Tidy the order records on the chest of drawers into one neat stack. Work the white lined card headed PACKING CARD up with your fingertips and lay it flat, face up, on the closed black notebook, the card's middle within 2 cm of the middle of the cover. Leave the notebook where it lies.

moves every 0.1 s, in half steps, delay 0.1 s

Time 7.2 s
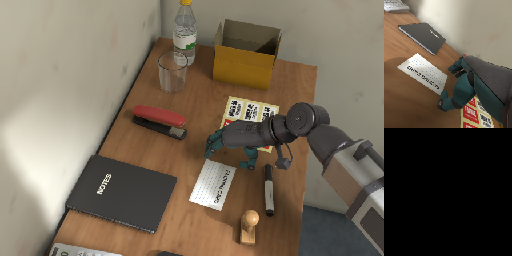C548 R530707409484599506407483532069t516517607i521600620m504602623r488597620l475583603e577663379

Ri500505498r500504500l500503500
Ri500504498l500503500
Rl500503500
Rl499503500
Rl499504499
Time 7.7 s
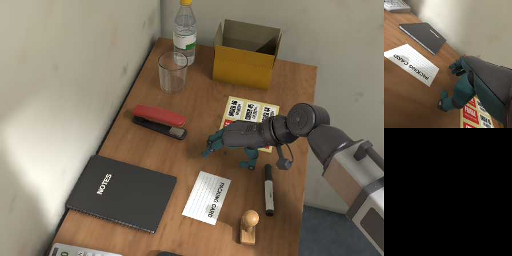C548 R530707409484599506407483532073t516517607i522607617m504602623r488602620l474588603e578664379

Ri500499501l499504499
R502498500i500498501l500504499
R496492485i500500501
R491486468i500501500l500503499
R485486451l499503499
R479490438498502500500l499503499
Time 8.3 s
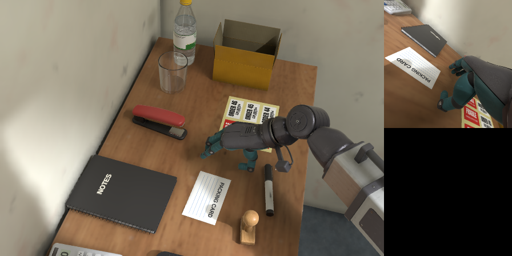C548 R529705406484598506407483532073t516517607i522607618m504602623r488602620l473593602e577662376

R478498434
R479504436l499503499
R484508447
R488510462l500502499
R494506483500500502500
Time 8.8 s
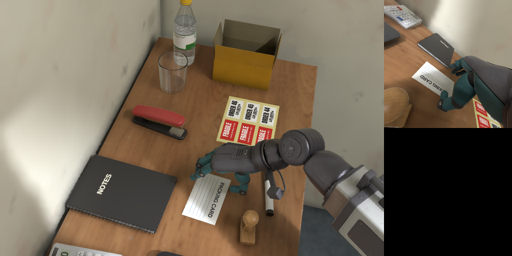C548 R523705389484599506407483533073t516517607i522608617m504602623r488602620l472598600e573662361

R499502496
hold
hold
hold
R500508502
R496518501
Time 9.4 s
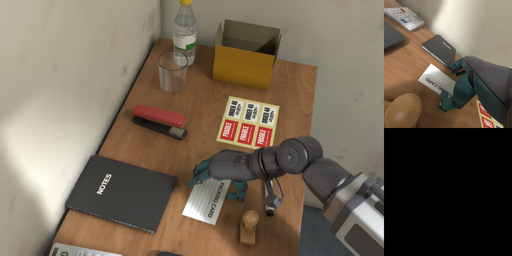C548 R522707387484598506407483533073t516517607i522608617m504602623r488602620l472599600e573664359

R496522501
R500522502
R502518502
R502514500
R502512500
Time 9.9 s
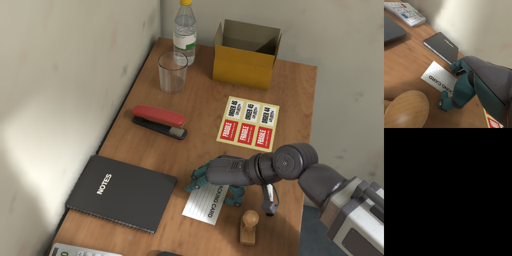C548 R521712387484598506407483533073t516517607i522608617m504602623r488602620l472599600e572668359

R502512502
hold
Rm499499499
hold
Rm498498499
hold
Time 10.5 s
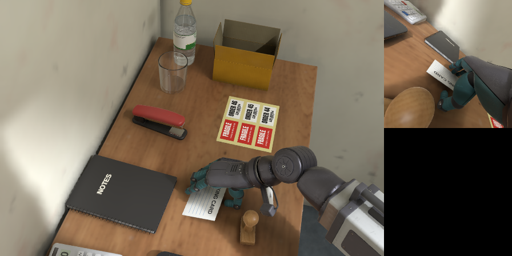C548 R521714387484598506407483533073t516517607i522608617m504601622r488602620l472599600e572669359

Rm499499501
Rm501500502
Rm502499502
Ri499493503m502493501r499500499l500495502
Ri500485505m501485500r499492501l498491504
Ri500485504m500486500r499488502l497492504
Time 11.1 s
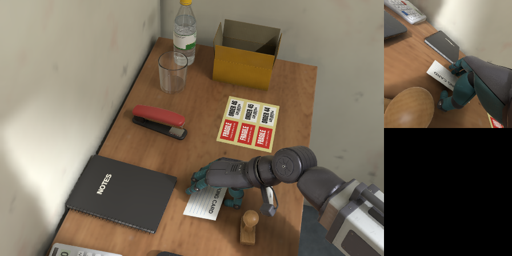C548 R521714387483598506407482533070t516517607i521604619m504599624r487602620l472596601e572669359

Ri500484503r500486502l498494503
Ri500486502r500489501l500495502
Ri500484501r500492500l502492502
Ri500484500r500491500l503491502
Ri499484500r500492499l502493502
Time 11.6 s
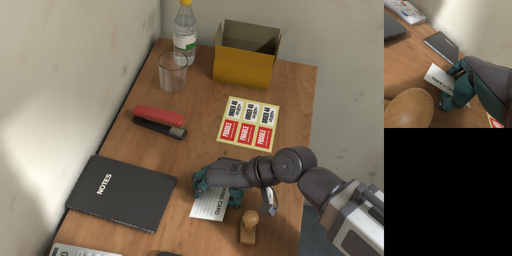C548 R521713387482598506407481533056t516517607i522584623m504591623r487585622l471584606e572669359

Ri499484499r501494499l501496501
hold
Ri499485499m501495500r501498498
Ri499487499m501494500r500498498
Ri499488499m501493499r500499499
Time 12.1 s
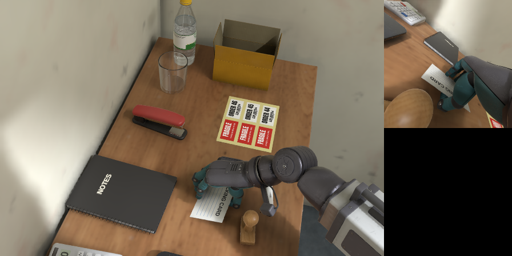C548 R521713387482598506407481533051t516517607i521579623m504587624r488577620l472579607e572669359

hold
R504500501i500495500m500496500
R504492501m500499500
R500484502500500498500i500495500m500496500
R495476503502500502500
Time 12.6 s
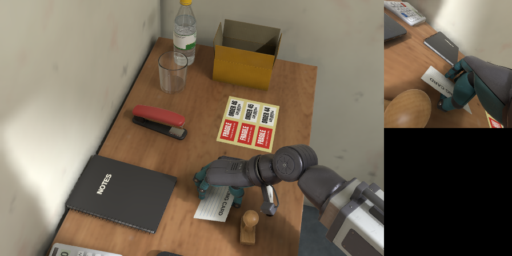C548 R521712387483598506407482533046t516517607i521573623m505582623r488577619l472579607e572668359

R491472505501500504500
R489470506501500504500
R485470506501500504500
R485474506501500504500
R491484505
